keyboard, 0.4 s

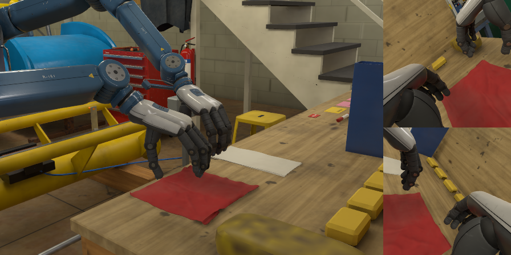R -33 376 928, 16 99 -3, 98 -16 -7, 83, tips 22 13 177, 29 117 178, 6 117 178, -17 117 173, -39 116 155. L 27 389 1128, 9 98 -17, -66 19 73, 84, tips 21 -14 177, 30 -120 178, 6 -120 178, -18 -121 173, -39 -121 155. Camera 1345, 0 28 96, 100 1 0

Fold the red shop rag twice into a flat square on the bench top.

R> a5 f10 w2 i2 e5 j1 x24 thumb 0 9 0 index 1 -6 0 middle 0 -6 0 ring 0 -7 0 little 0 -3 0 L> d8 f8 s4 i1 j1 x25 thumb 0 -9 0 index 0 10 0 middle 0 8 0 ring 0 7 0 little 0 8 0
